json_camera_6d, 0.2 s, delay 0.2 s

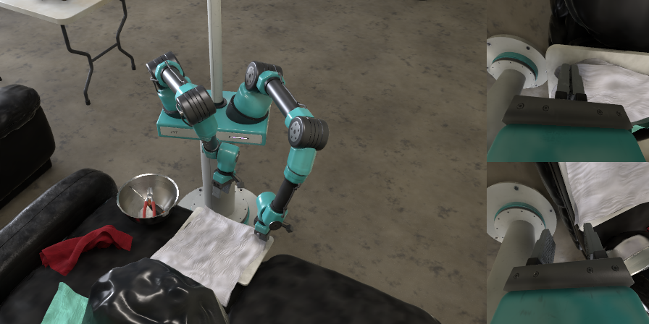R -97 130 1970, -20 86 48, -57 30 -77, 50. L 87 310 1886, -5 76 64, -51 53 -67, 2. Camera 2057, 1 -73 -69
{"right": {"position": [-0.097, 0.130, 1.970], "rotation": [0.799, 0.421, -0.430, -0.569, 0.296, -0.767], "gripper": 0.050}, "left": {"position": [0.087, 0.310, 1.886], "rotation": [0.857, 0.364, -0.365, -0.513, 0.534, -0.672], "gripper": 0.002}}

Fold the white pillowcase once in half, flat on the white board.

{"right": {"position": [-0.097, 0.129, 1.970], "rotation": [0.799, 0.421, -0.430, -0.569, 0.296, -0.767], "gripper": 0.050}, "left": {"position": [0.077, 0.312, 1.880], "rotation": [0.857, 0.364, -0.365, -0.513, 0.534, -0.672], "gripper": 0.001}}
